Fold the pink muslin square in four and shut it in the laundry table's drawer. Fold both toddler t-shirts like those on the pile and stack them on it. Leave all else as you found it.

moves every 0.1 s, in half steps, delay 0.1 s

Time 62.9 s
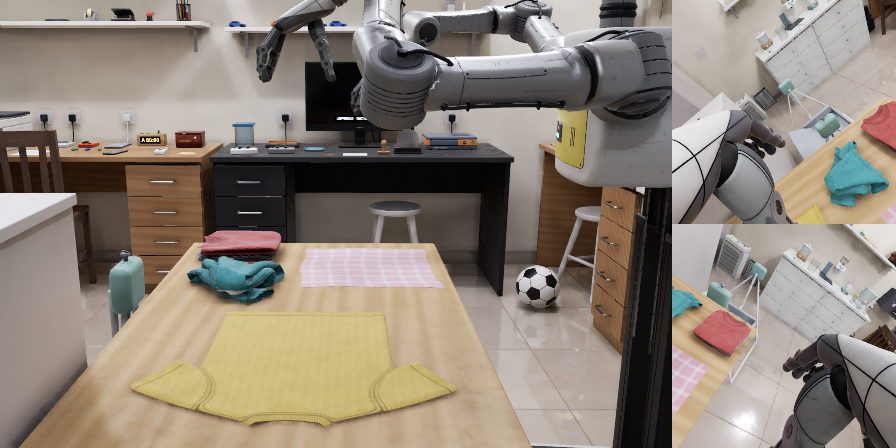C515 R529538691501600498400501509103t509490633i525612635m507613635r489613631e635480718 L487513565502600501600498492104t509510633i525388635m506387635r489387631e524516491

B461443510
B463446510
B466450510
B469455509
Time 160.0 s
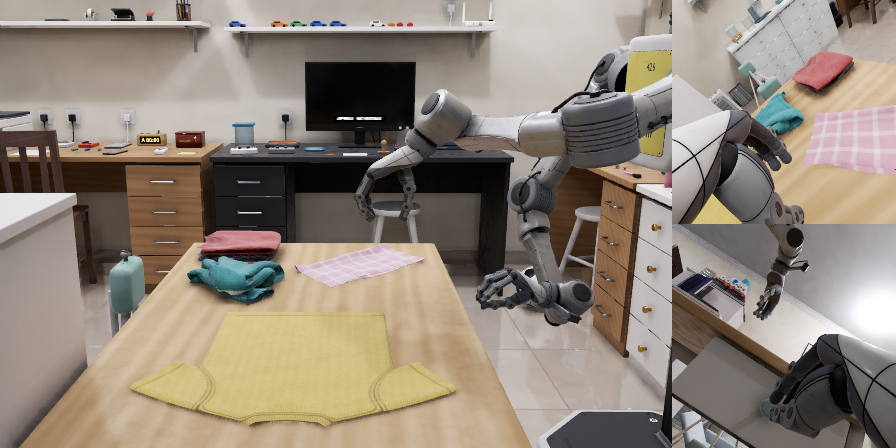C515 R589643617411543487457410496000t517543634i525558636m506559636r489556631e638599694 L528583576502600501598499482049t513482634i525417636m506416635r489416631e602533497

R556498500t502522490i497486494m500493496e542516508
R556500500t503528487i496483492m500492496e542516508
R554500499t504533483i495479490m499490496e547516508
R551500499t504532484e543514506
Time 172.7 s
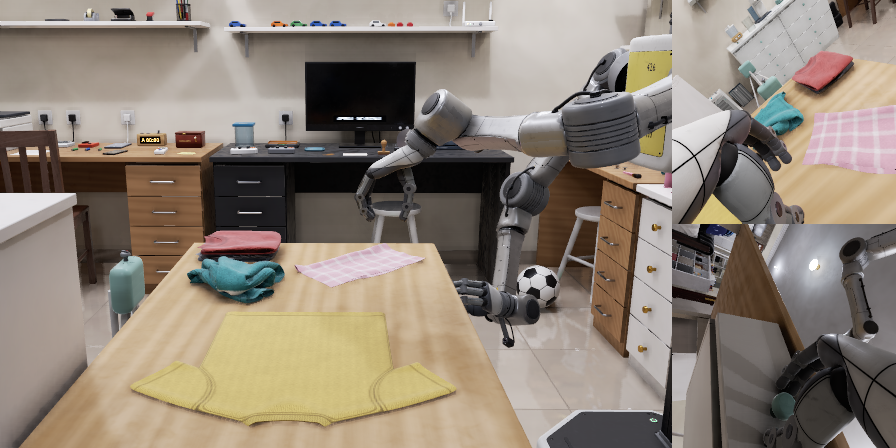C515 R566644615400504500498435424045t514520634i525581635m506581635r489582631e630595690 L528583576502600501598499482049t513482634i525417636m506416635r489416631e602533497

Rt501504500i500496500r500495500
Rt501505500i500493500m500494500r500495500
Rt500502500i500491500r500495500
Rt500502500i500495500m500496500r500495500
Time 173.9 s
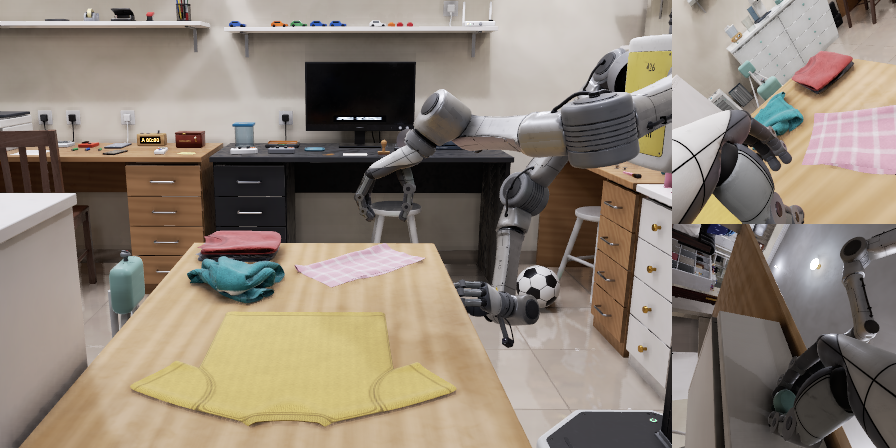C515 R566645615400504500497435424009t517537632i524563633m506563633r489568631e630595690 L528583577502600501598499482049t513482634i525417636m506416635r489416631e602533497

Rt504536482i498481492m500493497r500496500
Rt504536482
Rt504536482
Rt504536482
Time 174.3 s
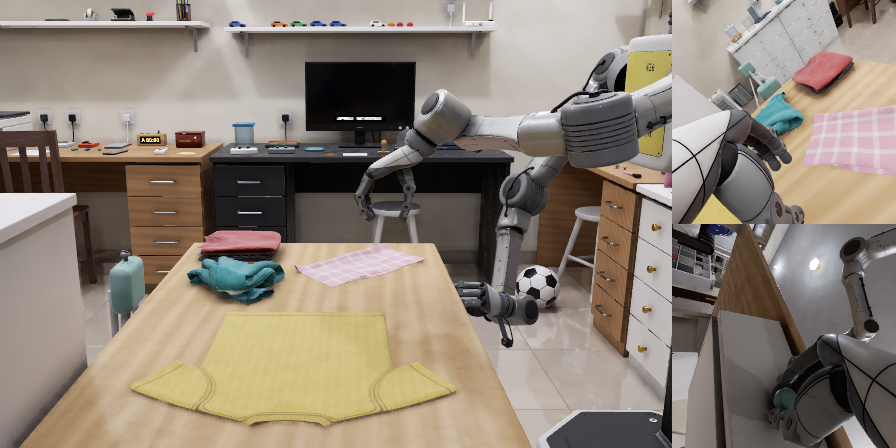C515 R565645616400504500497435424006t517539632i526562633m507561633r489563631e630595690 L528583577502600501598499482049t513482634i525417636m506416635r489416631e602533497

Rt504535482m499493497
Rt504535482
Rt504535482
Rt504535482
Rt504535482
Rt504535482
Rt504535482
R506492492t504535482i496481492
R513492493t504535482
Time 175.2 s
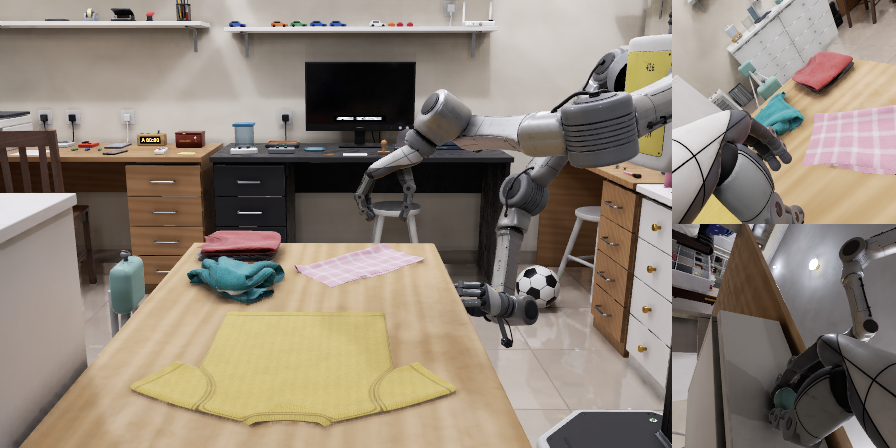C515 R565645616400504500498435424005t517539632i526562633m506559632r489563631e630595690 L528583577502600501598499482049t513482634i525417636m506416635r489416631e602533497

R519492492t504535482
R526492492t504536482
R529492492t504536482i494483492
R529492492t504536482
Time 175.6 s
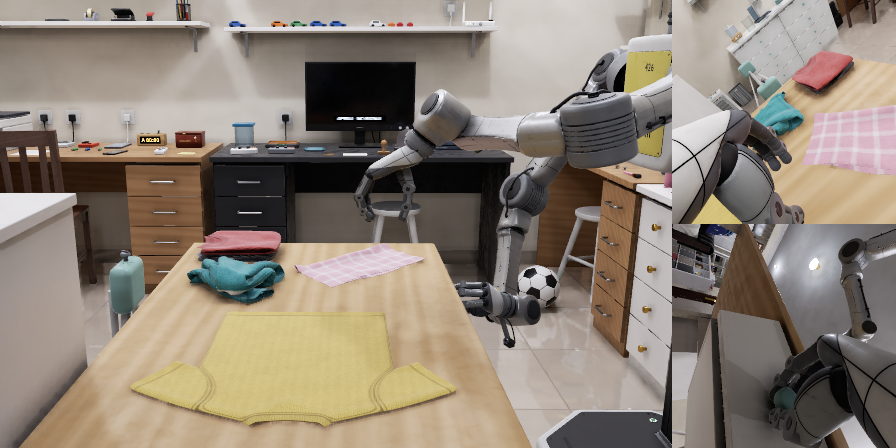C515 R567645616400504500497435424004t517539632i528560633m506559632r489563631e631596691 L528583576502600501598499482049t513482634i525417636m506416635r489416631e602533497

R529492492t504536482
R526492492t504536482
R526492492t504536482
R523492493t504536482i495482491
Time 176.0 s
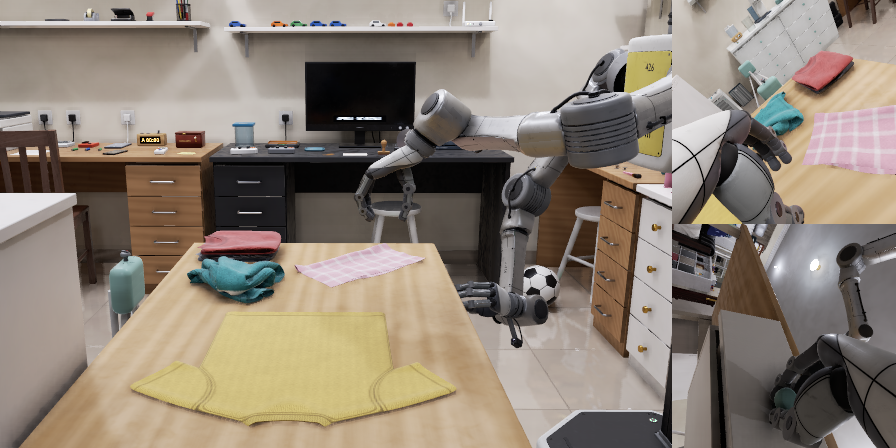C515 R572645616400504501497435424005t517539632i526561633m505559632r489563631e632596692 L528583576502600501598499482049t513482634i525417636m506416635r489416631e602533497

R521492493t504536482
R516492492t504536482
Rt504535482i498481492
Rt504536482
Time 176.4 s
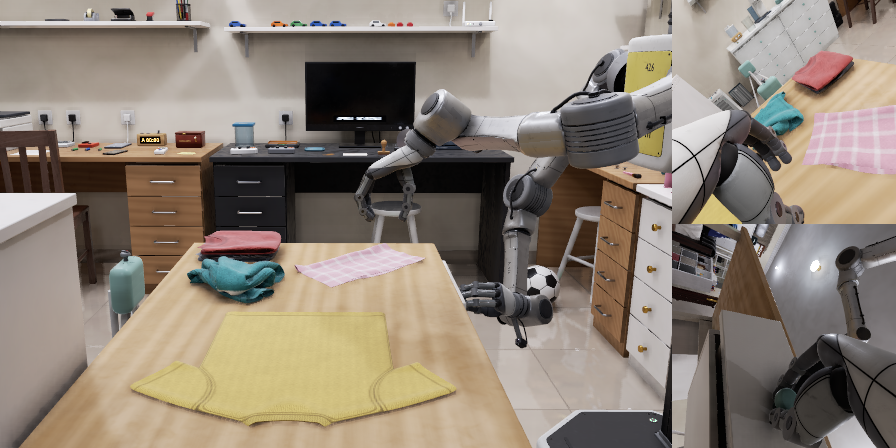C515 R574645615400504501497436423005t517539632i523562633m505559632r489563631e633597693 L528583576502600501598499482049t513482634i525417636m506416635r489416631e602533497

Rt504536482
Rt504536482i496481491
R513492493t503536482
R523492493t503536482
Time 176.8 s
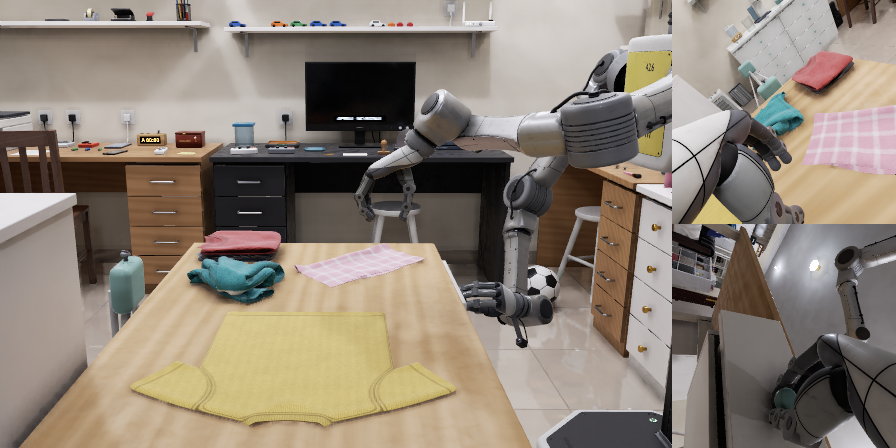C515 R574645615400504501497436424005t517539632i523562633m505559632r489563631e634597693 L528583576502600501598499482049t513482634i525417636m506416635r489416631e602533497

R532490495t503536482i499481492
R539492495t503536482m501496498
R544492496t503536482
R546492496t503536482
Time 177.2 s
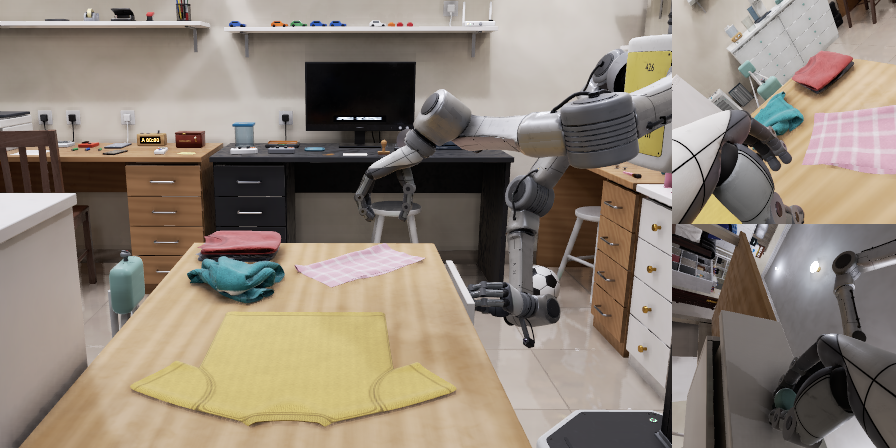C515 R580645615400504501497436423006t517538632i523563633m505559632r489563631e635597694 L528583576502600501598499482049t513482634i525417636m506416635r489416631e602533497

R548494494t503536482
R552494495t503536482e513506503
R556492496t502536482
R556492496t502536482
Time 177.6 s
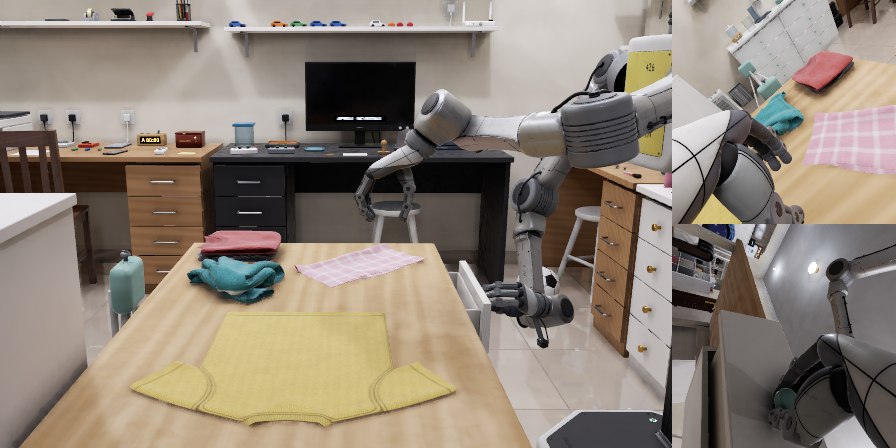C515 R589645615400504500497436424006t517539632i523563633m505559632r489563631e638599696 L528583576502600501598499482049t513482634i525417636m506416635r489416631e602533497

R556492496t502535482
R556492496t502536482
R556494496t502536482
R556494496t502536482
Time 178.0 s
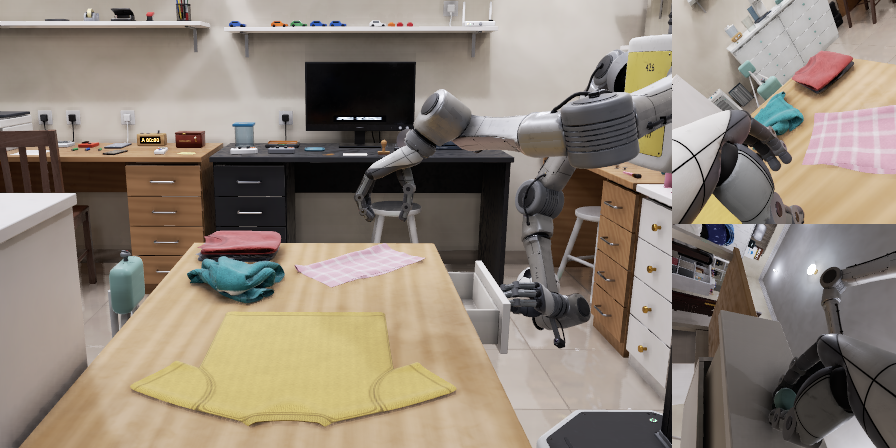C515 R599645615400504500497436424006t517538632i523563633m505559632r489563631e643601697 L528583576502600501598499482049t513482634i525417636m506416635r489416631e602533497

R555494497t502535482
R552494498t501535482
R550494498t501535482
R548494497t501535482
